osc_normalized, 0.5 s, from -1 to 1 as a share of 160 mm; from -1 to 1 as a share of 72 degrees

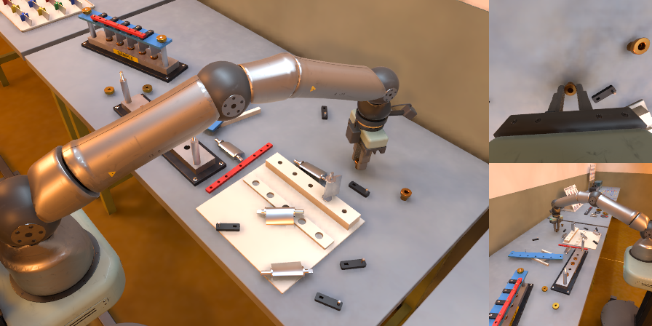R 722 -200 26, 0 0 -100, -50 -87 0, 23. Camera 24 -570 782, 46 52 -72, 75 -66 -1

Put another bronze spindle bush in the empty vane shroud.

[0.000, 0.000, 0.085, 0.000, 0.000, 0.000, 1.00]
